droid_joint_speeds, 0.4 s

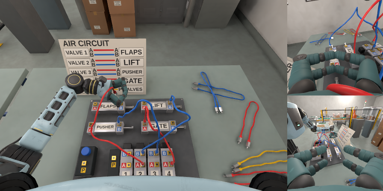R joints -30 64 52 86 148 -105 14, 341 -434 1215, 23 96 -18, 97 -24 0, 33, tips 19 -25 110, 19 25 109, -19 25 109, -19 -25 109. L joints 16 29 -22 90 107 -76 0, 440 57 997, -7 -97 -24, -99 10 -13, 0, tips 19 5 105, 19 -6 104, -19 -5 105, -19 6 105. Torso joints 792. Base. Head 0 57. Camera 123 -2 1479, 54 0 -84, 0 -100 0

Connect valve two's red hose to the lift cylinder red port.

[0.00, 0.00, 0.00, -0.01, 0.00, 0.00, 0.00, 0.70, 0.000, 0.000, 0.000, 0.000, 0.000, 0.000, 0.000, 0.000, 0.000, 0.000, 0.000, 0.000, -0.24, 0.50, 0.28, 0.31, 0.08, -0.22, 0.05, 1.00, 0.000, 0.017, 0.016, 0.000, -0.023, 0.022, 0.000, -0.023, 0.022, 0.000, 0.022, 0.022, 0.000, 0.000, 0.000, 0.000, 0.00, 0.00]
